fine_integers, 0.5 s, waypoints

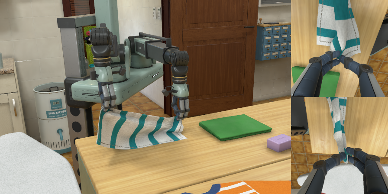R 270 -622 1035, 0 0 -100, 78 -63 0, 0, tips 0 7 141, 12 24 146, -12 24 146. L 459 -352 916, -1 -1 -100, -78 63 0, 0, tips 0 7 142, 12 -6 145, -12 -6 145. Camera 853 -1560 1404, -39 87 -30, 92 40 -4
27029,-62157,103531,-28313,-13589,74,0,0,689,14081,1152,2368,14579,-1151,2375,14571,45902,-35187,91644,13507,-28190,67,0,0,691,14249,1151,-574,14549,-1151,-599,14543

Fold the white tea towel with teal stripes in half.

28248,-60709,102930,-28313,-13586,63,0,0,1945,13224,1151,926,14146,-1151,879,14070,45889,-35171,87861,13506,-28200,74,0,0,-866,13428,1152,857,13825,-1152,945,13751
